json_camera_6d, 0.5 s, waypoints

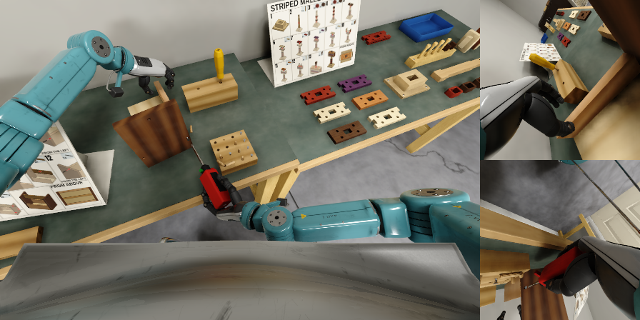R -72 69 590, -53 -75 40, -60 66 45, 36, tips 16 21 124, 22 71 125, 4 73 125. L -259 -232 674, -13 25 96, -86 45 -24, 45, tips 15 -17 124, 21 -77 126, 4 -77 125. Base. Head 0 62. Camera 1409, 0 -47 -88
{"right": {"position": [-0.072, 0.069, 0.590], "rotation": [0.601, 0.005, 0.799, -0.602, 0.661, 0.448], "gripper": 0.036, "thumb": [0.016, 0.021, 0.124], "index": [0.022, 0.071, 0.125], "middle": [0.004, 0.073, 0.125]}, "left": {"position": [-0.259, -0.232, 0.674], "rotation": [0.496, 0.855, -0.155, -0.858, 0.454, -0.239], "gripper": 0.045, "thumb": [0.015, -0.017, 0.124], "index": [0.021, -0.077, 0.126], "middle": [0.004, -0.077, 0.125]}, "base": [0.000, 0.000, 0.000], "head": [-0.001, 1.081]}

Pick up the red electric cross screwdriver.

{"right": {"position": [-0.072, 0.069, 0.590], "rotation": [0.601, 0.009, 0.800, -0.605, 0.659, 0.447], "gripper": 0.021, "thumb": [0.019, 0.056, 0.112], "index": [0.020, 0.047, 0.117], "middle": [0.005, 0.061, 0.121]}, "left": {"position": [-0.261, -0.230, 0.686], "rotation": [0.496, 0.856, -0.150, -0.858, 0.454, -0.241], "gripper": 0.044, "thumb": [0.015, -0.017, 0.124], "index": [0.021, -0.077, 0.126], "middle": [0.004, -0.077, 0.125]}, "base": [0.000, 0.000, 0.000], "head": [-0.002, 1.080]}
